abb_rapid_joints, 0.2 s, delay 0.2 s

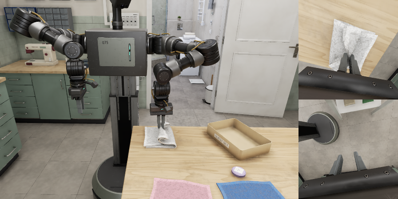R joints 115 17 -121 121 -59 9 -85, 440 -142 172, 0 0 -100, 100 7 0, 35. L joints 95 37 -114 121 -70 -7 -4, 431 257 77, 0 1 -100, 8 -100 -1, 8. Torso joints 807. Camera 1392 206 632, -92 -1 -39, -1 100 1
T_ROB_R: MoveAbsJ [114.6,17.4,-120.8,120.9,-58.7,8.9,-84.6], vmax, fine, tool0;
T_ROB_R: g_MoveTo 34.9;
T_ROB_L: MoveAbsJ [95.0,37.4,-114.4,120.7,-70.1,-7.1,-4.4], vmax, fine, tool0;
T_ROB_L: g_MoveTo 8.4;
Set_torso [806.5];

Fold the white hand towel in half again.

T_ROB_L: MoveAbsJ [89.9,32.7,-114.6,116.9,-68.2,-10.8,-3.5], vmax, fine, tool0;
T_ROB_L: g_MoveTo 5.4;
